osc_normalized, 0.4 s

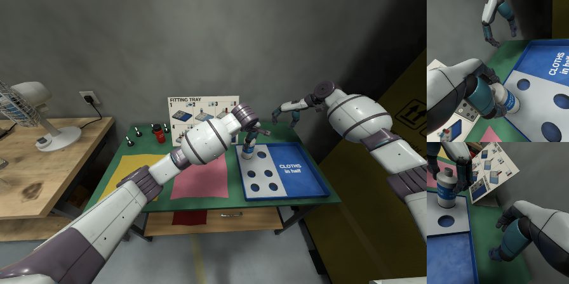R 794 -437 159, 0 1 -100, 61 79 0, 61, tips 21 17 153, 30 99 155, 6 99 155. L 677 -219 141, -1 0 -100, -84 54 0, 51, tips 22 -19 153, 34 -91 155, 9 -91 155. Base. Head -3 46. Camera 163 -4 680, 70 -3 -72, -5 -100 0

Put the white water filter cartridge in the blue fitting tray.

[0.000, 0.000, 0.000, 0.000, 0.000, 0.000, -0.02, 0.000, 0.000, 0.000, 0.000, 0.000, 0.000, 0.000, 0.000, 0.000, -0.001, -0.002, -0.054, 0.000, 0.000, 0.000, 0.39, 0.000, 0.000, 0.000, 0.000, 0.000, 0.000, 0.000, 0.000, 0.000, 0.000, 0.000, 0.000, 0.000, 0.000]
